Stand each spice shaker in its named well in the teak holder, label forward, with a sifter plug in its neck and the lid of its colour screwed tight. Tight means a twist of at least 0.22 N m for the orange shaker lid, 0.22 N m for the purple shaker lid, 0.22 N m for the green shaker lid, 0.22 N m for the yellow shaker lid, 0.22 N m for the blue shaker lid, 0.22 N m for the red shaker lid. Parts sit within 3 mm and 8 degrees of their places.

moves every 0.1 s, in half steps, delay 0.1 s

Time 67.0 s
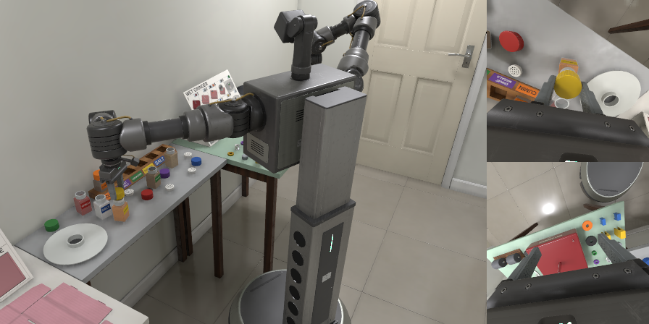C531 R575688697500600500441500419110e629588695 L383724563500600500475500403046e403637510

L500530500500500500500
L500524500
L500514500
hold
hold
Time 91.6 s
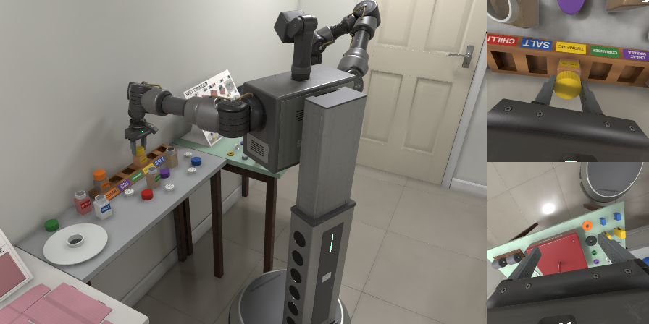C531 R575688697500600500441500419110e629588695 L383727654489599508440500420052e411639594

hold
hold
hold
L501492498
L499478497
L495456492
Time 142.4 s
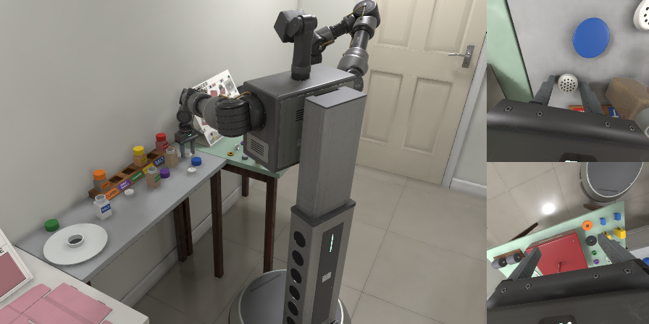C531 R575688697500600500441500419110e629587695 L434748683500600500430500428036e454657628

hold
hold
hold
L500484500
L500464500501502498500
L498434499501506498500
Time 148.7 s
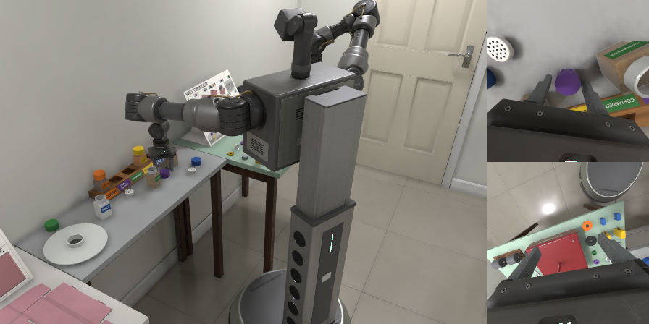C531 R575688697500600500441500419110e629587696 L412747640500600500411500454060e408647588

L503508499
L501504498
hold
L500500500500500500473
hold
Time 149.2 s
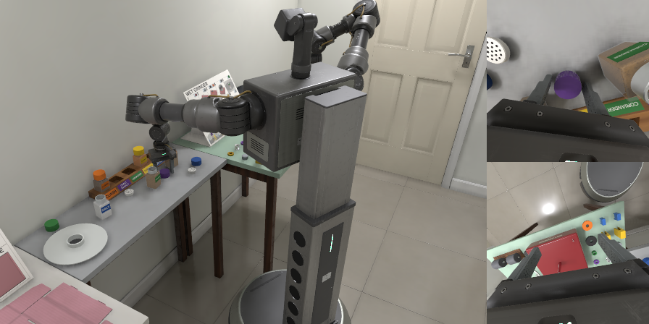C531 R575688697500600500441500419110e629587696 L412749640500600500411500454058e409647588

hold
hold
hold
hold
L500486500500498500500
L500470500500496500500
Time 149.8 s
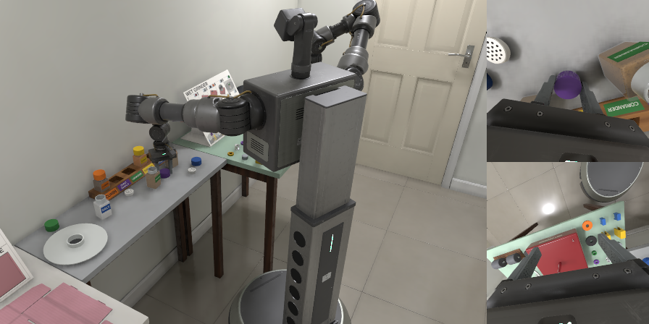C531 R575688697500600500441500419110e629587696 L412748640500600500412500453046e408647588

L499442502500488500500
L501422503500478500500e491450490
L503414510500470500500
L503418514498466499500
L504430523499468497500
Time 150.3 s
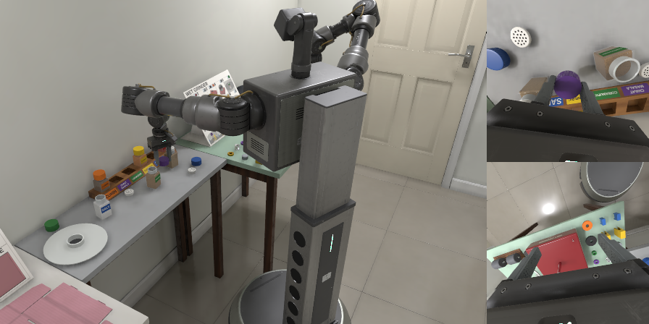C531 R575688697500600500441500419110e629587696 L413729642500600500423500436046e407636586

L506442530500470500500e509458521
L507460537500474500500e518462532
L510474547500476500500e526478544
L513488561500478500500e533496555
L514498570500478500500
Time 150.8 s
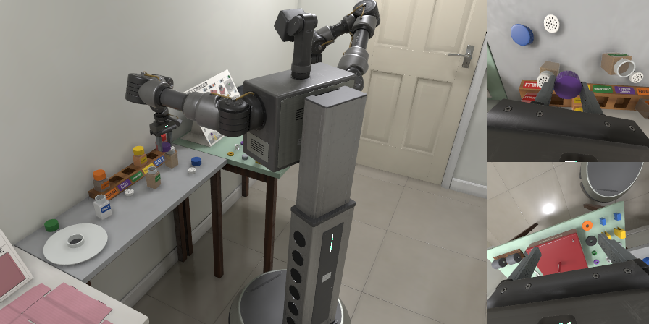C531 R575688697500600500441500419110e629587695 L415720653500600500440500420046e412630596

L510506557500484500500
L507508539
L504504519502498501500
hold
hold
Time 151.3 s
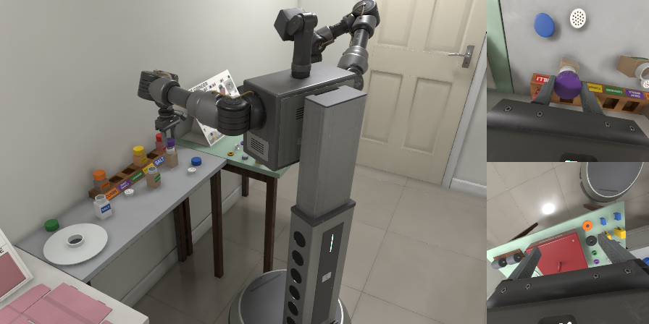C531 R575688697500600500441500419110e629587696 L417721662500600500447500415046e418632604

hold
hold
hold
hold
hold
L502512501
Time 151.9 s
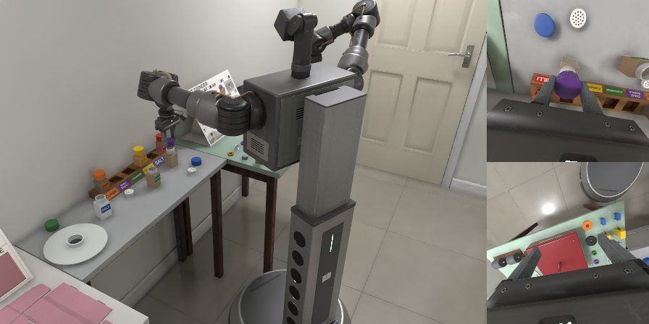C531 R575688697500600500441500419110e629587696 L417721662500600501446501416046e418632604

L502526501
L502534501
L500532500499498502500
L500530500
L500524500500500500500
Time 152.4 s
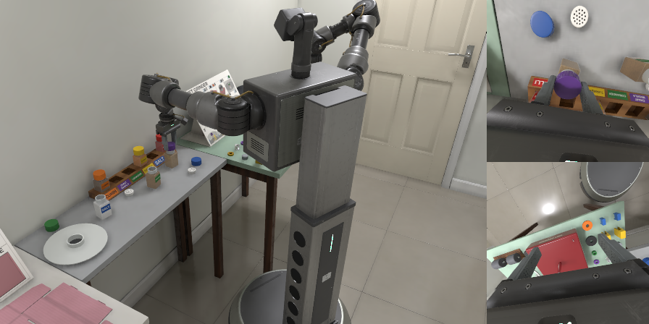C531 R575688697500600500441500419110e629587696 L417727662500600500447500415046e419637605

L500516500
hold
hold
hold
L501514498500528500500
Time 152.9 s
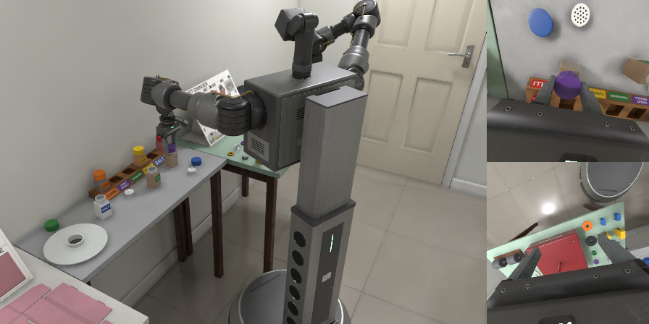C531 R576688697500600500441500419110e629587696 L417728662500600500447500415046e419637605

L501514498500558500500
L500514500498584499500e507484509
L500514500498602499500e508480512
L500514500500612500500e506480507
L500514500500614500500e508480507
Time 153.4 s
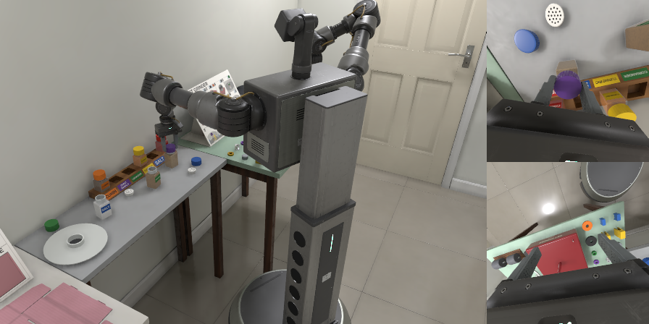C531 R576688696500600500441500419110e629587696 L417728662500600500407500464046e420632607

L500514500498614499500e505492508
L500514500498616499500e504502506
L501514498500614500500e504504501
L501514498500614500500e500504500
L500514500500614500500e502512501
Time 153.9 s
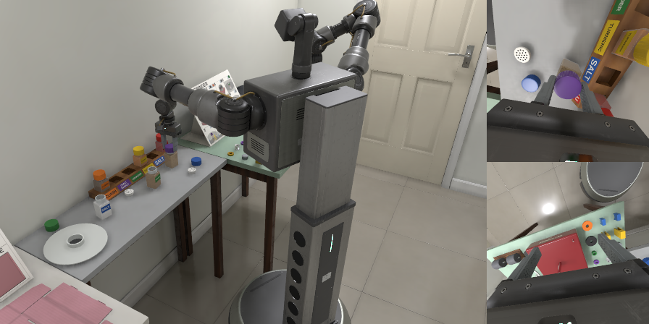C531 R576688697500600500441500419110e629587696 L417729662500600501420500560046e421629607

L502514501500614500500e499508502
L503514499500614500500e500508500
L503514499500614500500e500508500
L501514498500614500500e502506501
L501514498500616500500e502506501
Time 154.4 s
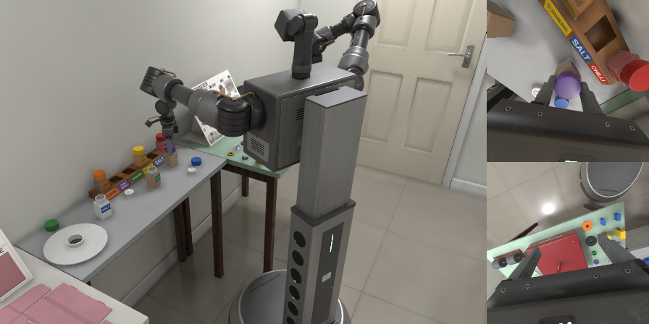C531 R576688697500600500441500419110e629587696 L417729662500600500509500600046e421630608

L501514498500614500500e502508501
L501514498500614500500e498508499
L501514498500612500500e498508499
Re503504497 L501514498500614500500e500510500
L501514498498616499500e497512501
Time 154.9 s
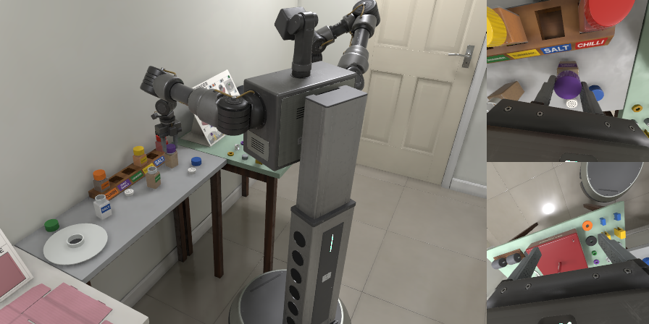C531 R576688697500600500441500419110e628586696 L417729662499600500589500546046e421630608

L501514498498616499500e497512501
L501514498498614499500e501506503
L501514498500614500500e500504500
L501514498500614500500e500504500
L501514498498614499500e501508503
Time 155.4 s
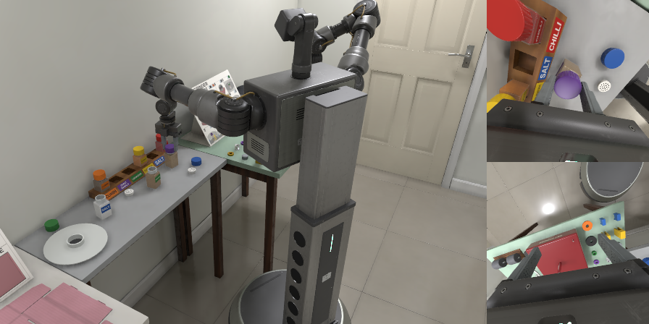C531 R576688697500600500441500419110e629587696 L417729662500600501586501448046e421630608

L499514497498614499500e501508503
L499514497500610500500e501496503
L499512497500596500500e503488503
L499510497500576500500e505490504
L501508498500544500500
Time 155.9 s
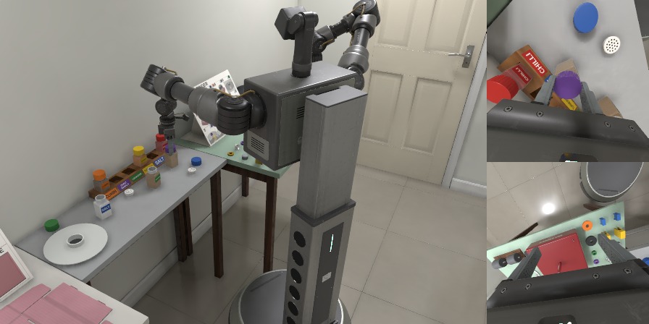C531 R576688697500600500441500419110e629587696 L417729662500600500511500401046e422627608

L500506500500518500500
L500504500
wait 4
L500500500
hold
hold
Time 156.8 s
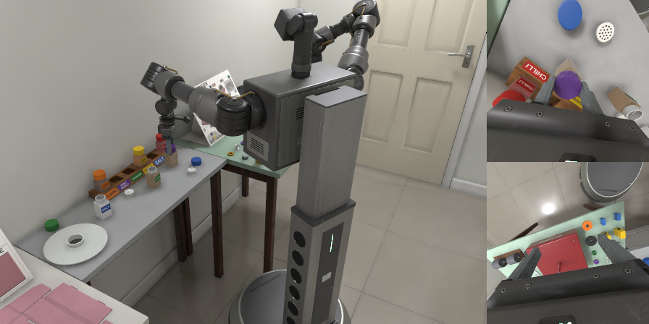C531 R575688697500600500441500419110e629587696 L417729662500600500497500400046e422627608

hold
L500500500500500500514
L500500500500500500510
hold
hold
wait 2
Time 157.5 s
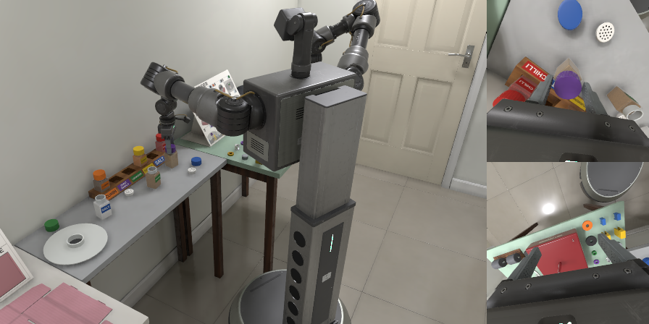C531 R575688697500600500441500419110e629587696 L417729662500600500497500400056e423627609

L500500500500490500500
L501500498500464500500
L499502497500436500500
L499500497500412500500
L498500499500396500500
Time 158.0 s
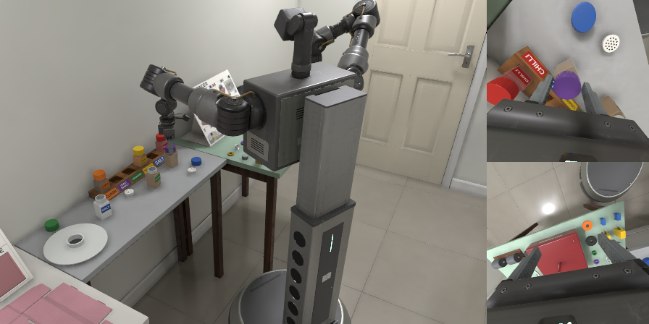C531 R575688697500600500441500419110e629587696 L417729662500600500538500407056e421629607

L500500500500390500500
L500500500500388500500
L500500500500386500500
L500500500500386500500
L500500500500388500500
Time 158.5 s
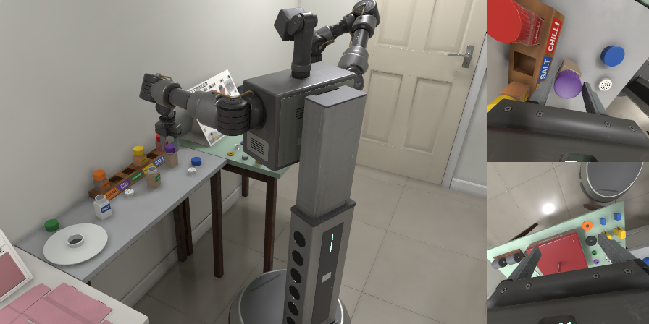C531 R575688697500600500441500419110e629587696 L417729662500600500599500483056e419636605

L500500500500388500500e499506502
L500500500500388500500
L502498501500388500500e500500500
L501500498498388499500e503496503
L500500500500388500500e500494504
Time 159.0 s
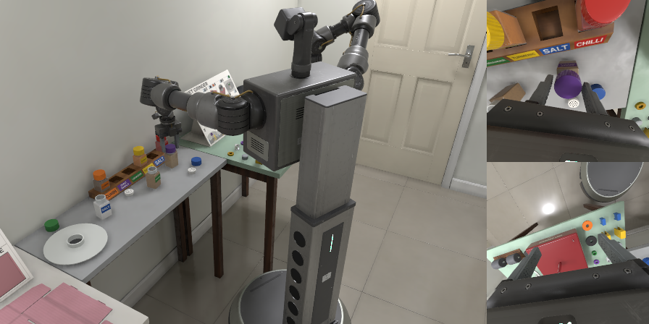C531 R575688697500600500441500419110e629587696 L417729662500600500567500574056e419637605

L500500500500386500500e500500500
L501500498500388500500e498502499
L500500500500388500500e500502500
L500500500500388500500e500500500
L500500500500386500500e499502502
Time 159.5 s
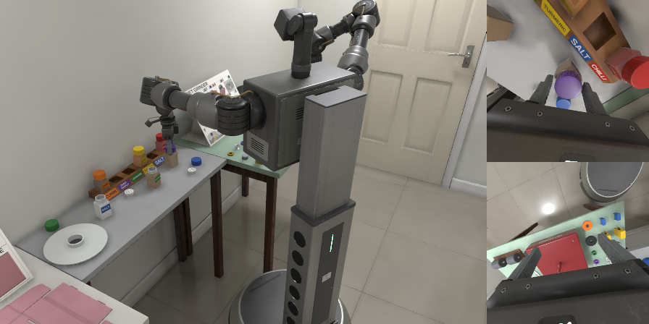C531 R575688697500600500441500419110e629587696 L417729662500600500473500596056e419637605

L500498500500386500500e499502502
L500498500500388500500e500500500
L500500500500388500500e500498504
L501502498500390500500e500498500
L500498500500388500500e501494503
